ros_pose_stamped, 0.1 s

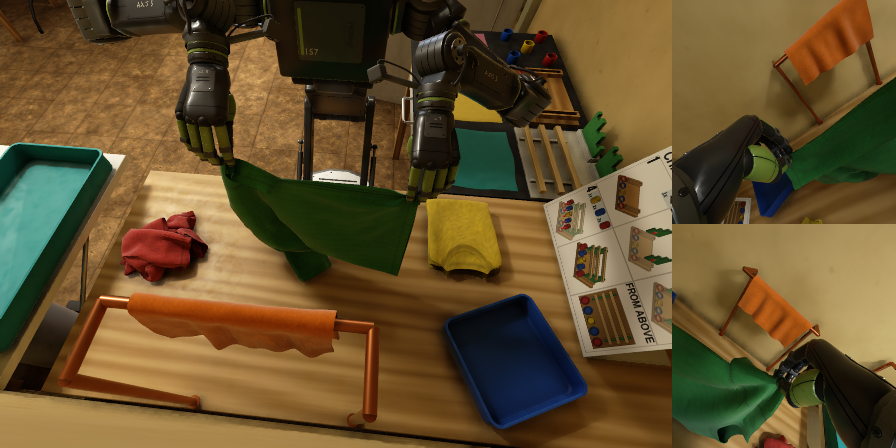R 530 -129 383, 26 2 -97, 96 8 26, 0, tips 16 47 121, 22 59 125, 4 57 124, -12 55 122, -28 57 109. L 532 197 326, 26 0 -97, -97 0 -26, 0, tips 17 -46 122, 22 -60 126, 4 -56 124, -12 -52 122, -27 -53 109. Base. Camera 907 92 812, -51 -5 -86, -10 100 0
right_pose: {position: {x: 0.5300, y: -0.1289, z: 0.3832}, orientation: {x: 0.671, y: 0.731, z: 0.094, w: 0.089}}
right_gripper: {position: 0.0000}
right_thumb: {thumb_x: 0.0161, thumb_y: 0.0474, thumb_z: 0.1207}
right_index: {index_x: 0.0222, index_y: 0.0595, index_z: 0.1252}
right_middle: {middle_x: 0.0043, middle_y: 0.0573, middle_z: 0.1237}
right_ring: {ring_x: -0.0122, ring_y: 0.0547, ring_z: 0.1216}
right_little: {little_x: -0.0279, little_y: 0.0565, little_z: 0.1090}
left_pose: {position: {x: 0.5316, y: 0.1974, z: 0.3258}, orientation: {x: -0.701, y: 0.701, z: -0.093, w: 0.092}}
left_gripper: {position: 0.0000}
left_thumb: {thumb_x: 0.0170, thumb_y: -0.0461, thumb_z: 0.1217}
left_index: {index_x: 0.0216, index_y: -0.0597, index_z: 0.1259}
left_middle: {middle_x: 0.0040, middle_y: -0.0561, middle_z: 0.1243}
left_ring: {ring_x: -0.0123, ring_y: -0.0521, ring_z: 0.1218}
left_little: {little_x: -0.0273, little_y: -0.0534, little_z: 0.1094}
base: {forward: 0.0000, left: 0.0000, turn_left: 0.000}

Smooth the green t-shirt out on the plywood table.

right_pose: {position: {x: 0.5303, y: -0.1290, z: 0.3829}, orientation: {x: 0.671, y: 0.730, z: 0.094, w: 0.088}}
right_thumb: {thumb_x: 0.0190, thumb_y: 0.0662, thumb_z: 0.1107}
right_index: {index_x: 0.0203, index_y: 0.0433, index_z: 0.1188}
right_middle: {middle_x: 0.0040, middle_y: 0.0531, middle_z: 0.1216}
right_ring: {ring_x: -0.0122, ring_y: 0.0550, ring_z: 0.1216}
right_little: {little_x: -0.0278, little_y: 0.0565, little_z: 0.1090}
left_pose: {position: {x: 0.5315, y: 0.1972, z: 0.3255}, orientation: {x: -0.701, y: 0.701, z: -0.093, w: 0.092}}
left_thumb: {thumb_x: 0.0186, thumb_y: -0.0676, thumb_z: 0.1106}
left_index: {index_x: 0.0203, index_y: -0.0413, index_z: 0.1185}
left_middle: {middle_x: 0.0044, middle_y: -0.0497, middle_z: 0.1213}
left_ring: {ring_x: -0.0123, ring_y: -0.0520, ring_z: 0.1218}
left_little: {little_x: -0.0272, little_y: -0.0534, little_z: 0.1094}
base: {forward: 0.0001, left: 0.0000, turn_left: 0.000}
